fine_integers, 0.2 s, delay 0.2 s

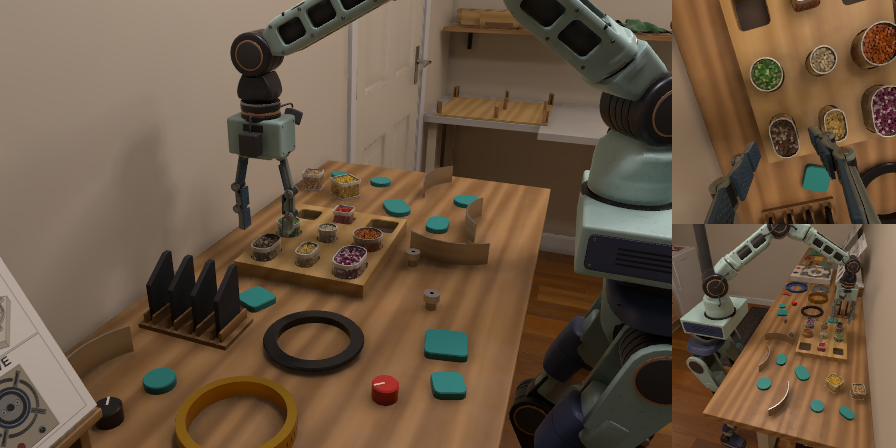R 600 192 91, 0 0 -100, -100 -3 0, 70. Base. Camera 149 1008 496, 33 -85 -41, -93 -37 0
60041,19186,9136,-22533,21883,-11,6957,0,0,0

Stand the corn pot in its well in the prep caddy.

59834,11809,10459,-24331,19943,8,6957,-8,5,0
